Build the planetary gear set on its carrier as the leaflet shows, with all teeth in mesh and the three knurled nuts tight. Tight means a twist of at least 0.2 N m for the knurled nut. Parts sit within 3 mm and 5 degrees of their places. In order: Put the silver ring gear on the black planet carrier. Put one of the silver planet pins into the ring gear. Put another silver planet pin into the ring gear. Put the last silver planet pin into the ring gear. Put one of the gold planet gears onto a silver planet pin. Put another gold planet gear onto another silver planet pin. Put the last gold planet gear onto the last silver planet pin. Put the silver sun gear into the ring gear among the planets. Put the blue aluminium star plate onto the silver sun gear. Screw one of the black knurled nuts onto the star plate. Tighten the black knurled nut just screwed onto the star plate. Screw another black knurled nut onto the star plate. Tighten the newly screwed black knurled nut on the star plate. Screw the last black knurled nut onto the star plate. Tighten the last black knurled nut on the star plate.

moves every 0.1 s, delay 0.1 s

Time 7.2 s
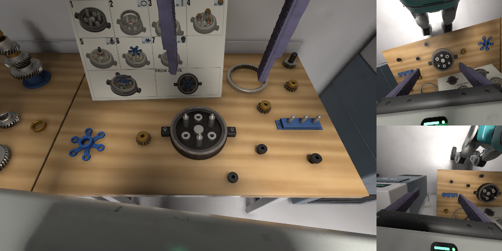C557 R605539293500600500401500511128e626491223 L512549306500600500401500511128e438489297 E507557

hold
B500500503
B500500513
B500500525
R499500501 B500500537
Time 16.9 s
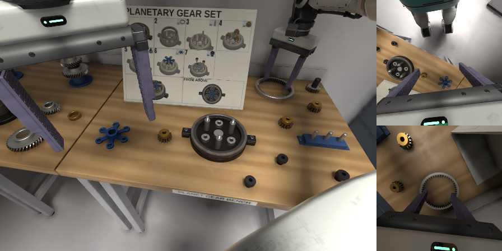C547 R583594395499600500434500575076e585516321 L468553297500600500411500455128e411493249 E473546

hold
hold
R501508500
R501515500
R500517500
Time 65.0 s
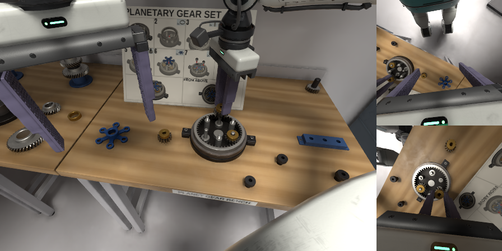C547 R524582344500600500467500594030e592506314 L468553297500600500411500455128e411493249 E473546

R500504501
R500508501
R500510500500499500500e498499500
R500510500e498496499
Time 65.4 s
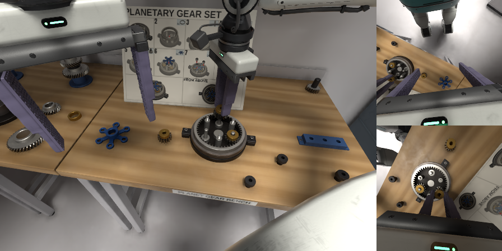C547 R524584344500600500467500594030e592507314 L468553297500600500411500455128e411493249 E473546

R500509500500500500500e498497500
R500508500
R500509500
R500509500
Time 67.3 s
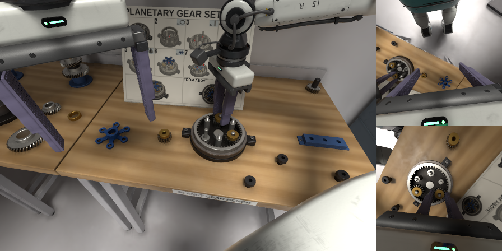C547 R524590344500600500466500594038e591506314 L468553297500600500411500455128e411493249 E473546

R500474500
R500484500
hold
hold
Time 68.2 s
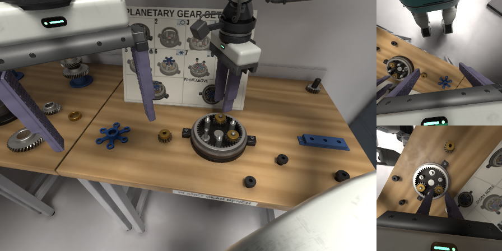C547 R524579344500600500466500594038e591503312 L468553297500600500411500455128e411493249 E473546

B537501536
R497501502 L497502502 B540501539
B531501531
B514500515
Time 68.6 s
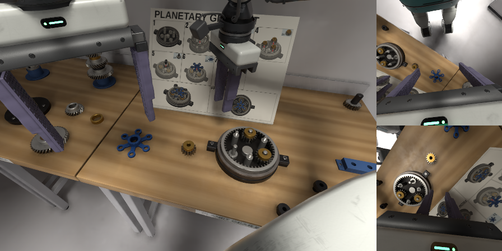C547 R523579344500600500466500594038e593502309 L468553297500600500411500455128e413493248 E473546

R503498497
R503499498 L503498498
hold
hold
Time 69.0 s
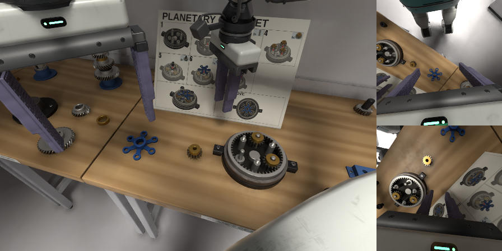C547 R523579344500600500466500594038e591503313 L468553297500600500411500455128e411493249 E473546

hold
hold
hold
hold
R492502490500500500508 L487500495
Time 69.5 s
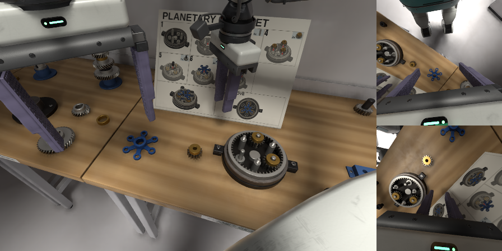C547 R524579344500600500466500594038e591503312 L468553297500600500411500455128e411493249 E473546

R484504479 L472501490
R476506469 L458502486
R471510464 L452502484
R471516463e477494507 L449503483e466509468
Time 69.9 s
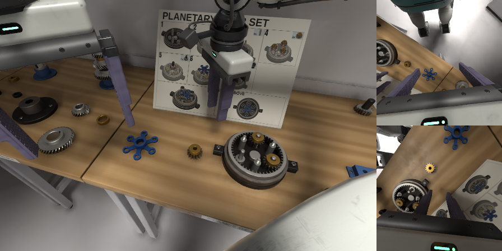C547 R517581336500600501466500594046e587500313 L458553293500600500411500455128e402495243 E473546

R473520466e476497508 L449505482e469510466
R480522475e479500507 L449508482e471513466
R489521485 L451510484e475515468
R495513493 L462513488
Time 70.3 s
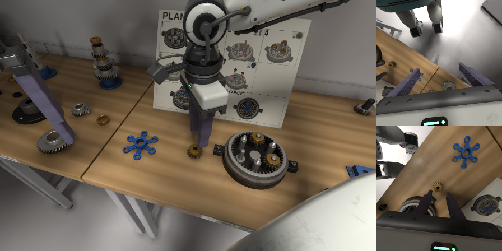C547 R506589322501600501466500594046e577498316 L435556285501600500411501455128e388500228 E473546

L475515491
L488510495
R501500501 L497503499
hold
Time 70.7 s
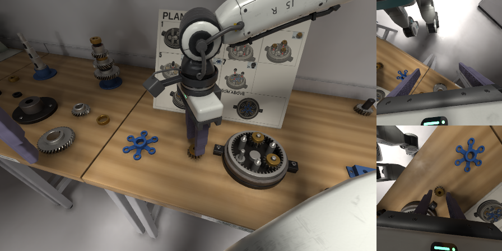C547 R505592320500600500466500594046e575499317 L423561281501600500411501455128e381506219 E473546

hold
R500506500 L500500500
R500512500
R499513501
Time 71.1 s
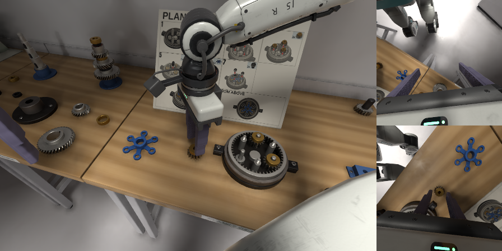C547 R505593320500600500466500594046e575499317 L423561281500600500411500455128e381506220 E473546

R499511501
R500507500
hold
hold
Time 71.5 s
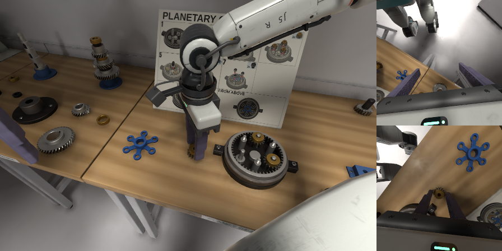C547 R505598320500600500466500594046e573500318 L423561281500600500411500455128e382506220 E473546

R500499500500500500460
R500500500500500500460
R500500500500500500460
hold
R500500500500500500460
R500500500500500500490
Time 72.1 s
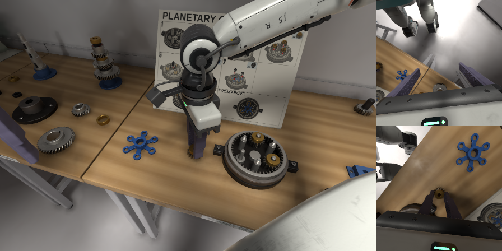C547 R505598320500600500466500594031e573500318 L423561281500600500411500455128e381506220 E473546

R500500500500500500490
R500500500500500500490
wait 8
R500500499
hold
hold
hold
R501490500500501500500
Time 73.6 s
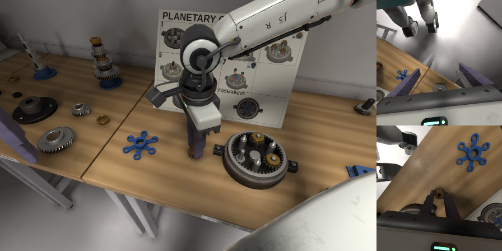C547 R505598320500600500466500594030e573500318 L423561281500600500411500455128e381506220 E473546

R504479499
R513471496500502500500
R523469493500502500500e532496486
R532473492500502500500
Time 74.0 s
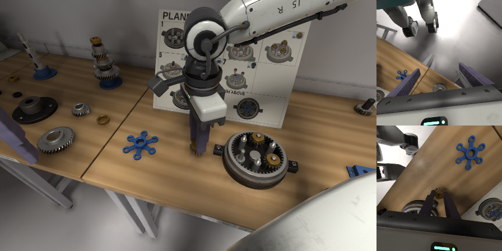C547 R508590319500600500468500595030e578497315 L423561281500600500411500455128e382506220 E473546

R538480490500503499500
R540487489500503499500
R539493489499503499500
R532500491499502499500
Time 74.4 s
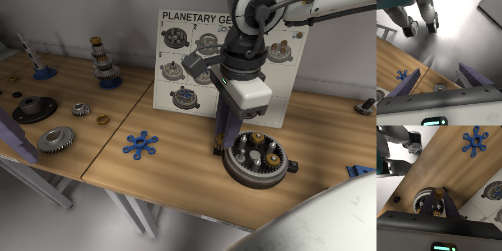C547 R523581315499600501472499596030e597500307 L423561281500600500411500455128e381506220 E473546

R523504494500502499500
R512504497
hold
hold
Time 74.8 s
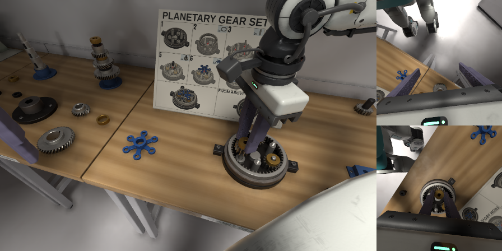C547 R533582312500600501474499597030e607507302 L423561281500600500411500455128e381506220 E473546

hold
R500501501500501500500
R500504501500502500500
R500507501
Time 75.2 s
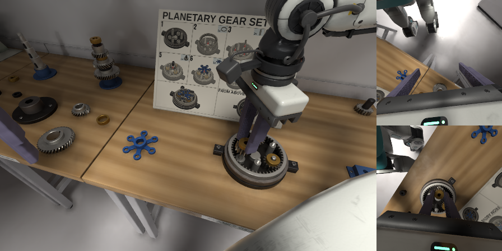C547 R533582313500600500475500597030e607507302 L423561281500600500411500455128e381506220 E473546

R500509500
R500510500
R500510500
R500509500
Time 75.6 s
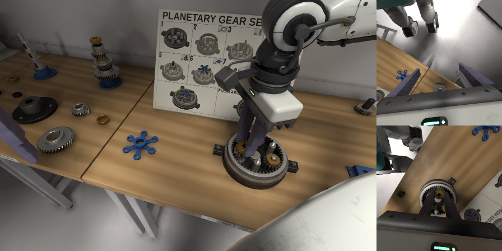C547 R533586313500600500476500597030e607507303 L423561281500600500411500455128e381506220 E473546

R500509500
R500509500
R500508500e501506503
R500504499
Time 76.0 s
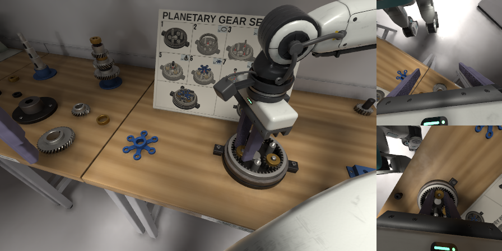C547 R533590313500600500476500597030e606508304 L423561281500600500411500455128e381506220 E473546

R500501500
hold
hold
R500501500500500500510
R500501500500500500508
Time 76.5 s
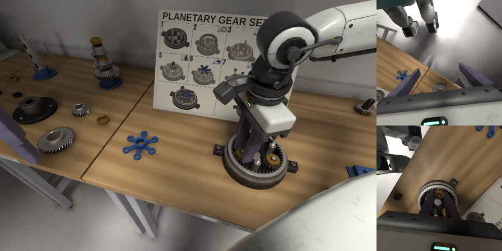C547 R533592313500600500476500597030e606510305 L423561281500600500411500455128e381506220 E473546

hold
hold
hold
hold
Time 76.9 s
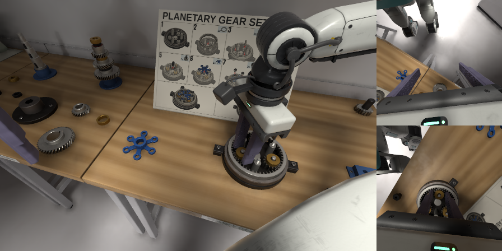C547 R533592313500600500476500597038e606510305 L423561281500600500411500455128e381506220 E473546

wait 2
R501486500
R504473502
R521475510500499500500
R539484518500498500497
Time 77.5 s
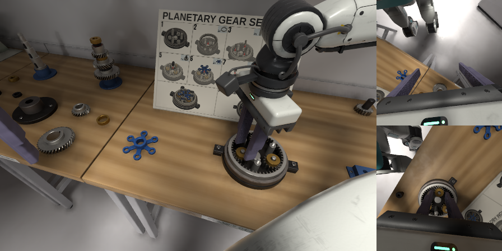C547 R534586313500600500476500597038e608509303 L423561281500600500411500455128e382506220 E473546

R548492521500498500500
R550496522500498499500
R551498522500498498500
R551499522500498498500
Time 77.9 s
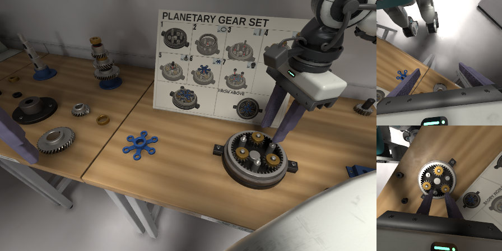C547 R553581322498600500473499596035e622528293 L423561281500600500411500455128e381506220 E473546

R550500522500498498500
R549501522500498498500e506521485
R550501522500498498500e508506483
R551501522500498498500e506500487
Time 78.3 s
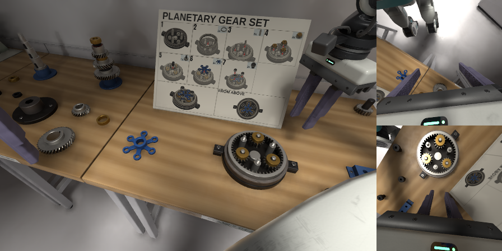C547 R574581332498600500470499595035e625546285 L423561281500600500411500455128e381506220 E473546

R551501522501498498500e505499489
R551502523501498498500e503499493
R552502523500498498500e501498498
R551502523500498498500
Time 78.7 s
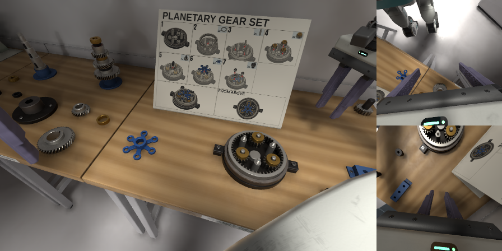C547 R596581341499600500467500594035e628546281 L423561281500600500411500455128e381506220 E473546

R551503523501498498500
R551503523501498498500
R551503523501498499500
R551504523501498499500
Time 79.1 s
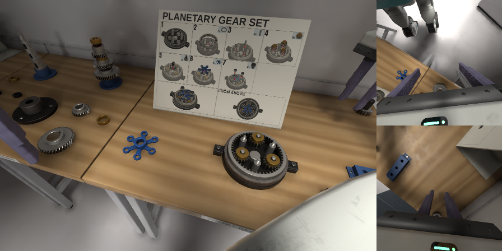C547 R618582351499600499464500593035e627544282 L423561281500600500411500455128e381506220 E473546

R551505523501498498500
R550506523501498498500
R542507519501498498500
R532507514501498498500
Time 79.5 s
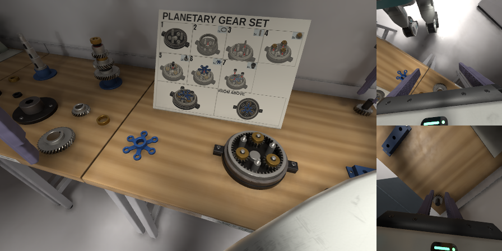C547 R640585361498600500461500592035e624535290 L423561281500600500411500455128e381506220 E473546

R519504509
R508501505
hold
hold
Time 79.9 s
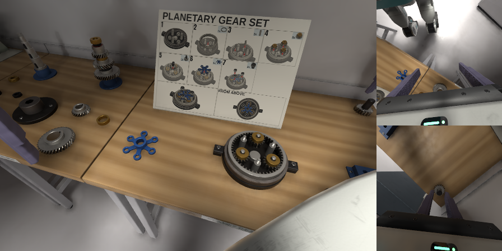C547 R649586364499600500460499592035e619529296 L423561281500600500411500455128e381506220 E473546

R501509500500500499500
R500518500
R501521501
R500518501
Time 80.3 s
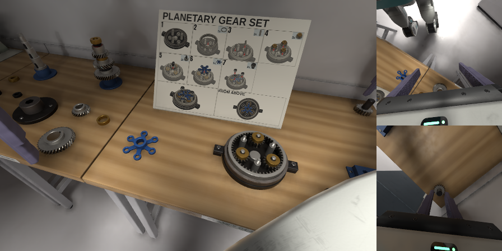C547 R649590365500600500460500592035e620531296 L423561281500600500411500455128e381506220 E473546

R500511500
hold
hold
R500499500500500500465
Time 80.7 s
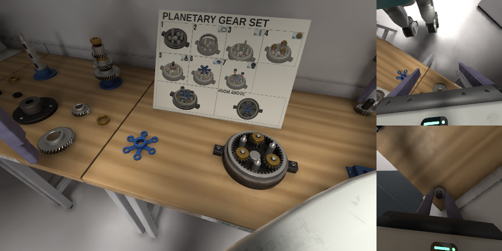C547 R649596365500600500460500592035e620532295 L423561281500600500411500455128e381506220 E473546

hold
hold
hold
hold
hold
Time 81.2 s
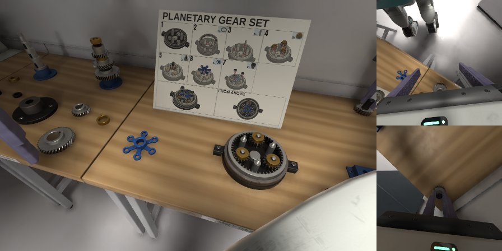C547 R649595365500600500460500592019e620532295 L423561281500600500411500455128e381506220 E473546

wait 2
R496489499500499500500
R490477496
R476472490500498500500
R464474484
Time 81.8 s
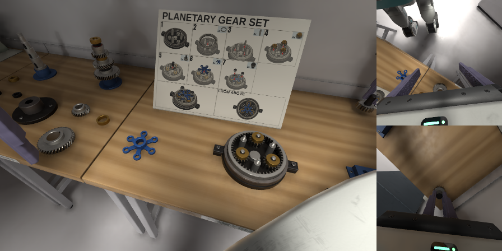C547 R646589363500600500459500591019e621532294 L423561281500600500411500455128e381506220 E473546

R459478481500499500500
R457482479500498501500
R459486480
R461489481499499501500e504504492
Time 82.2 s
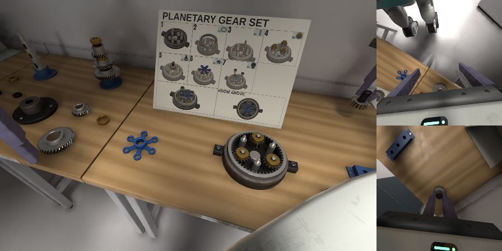C547 R628580355501600501456499590019e626541286 L423561281500600500411500455128e381506220 E473546

R460491481499498501500e505496491
R457492479e505494491
R454492479499498501500e504493493
R452493478499498501500e503491496
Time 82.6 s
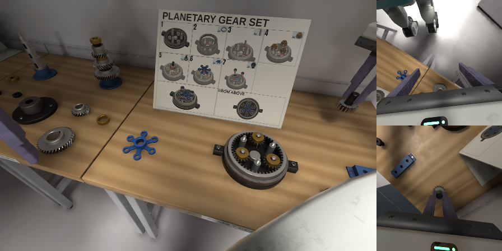C547 R610576347501600501455499589019e628542281 L423561281500600500411500455128e381506220 E473546

R452494478499498501500
R452495478499498501500
R452496478499498502500
R452497478499498502500
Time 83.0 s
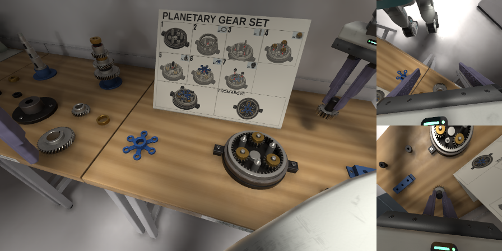C547 R590574337501600501452499588019e628539281 L423561281500600500411500455128e381506220 E473546

R452498478499498501500
R452499478
R452501478499498501500
R452502477
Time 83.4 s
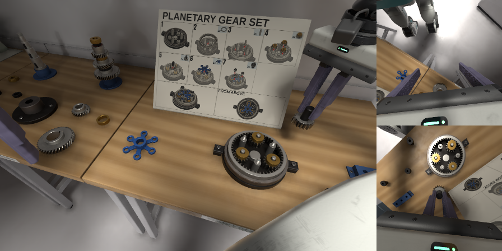C547 R569573328501600501450499587019e626536286 L423561281500600500411500455128e382506220 E473546

R452504477499498501500e486480521 Le500500500
R453507478498498501500e484475522
R460511481499498501500e484478519
R471516485499498501500e488485513
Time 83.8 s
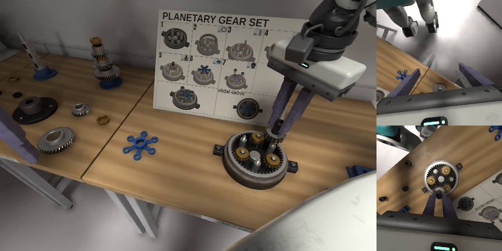C547 R550576319501600501447500585019e620528296 L423561281500600500411500455128e382506220 E473546

R483513491e493492507
R492506496e497497503
Re500499500
hold
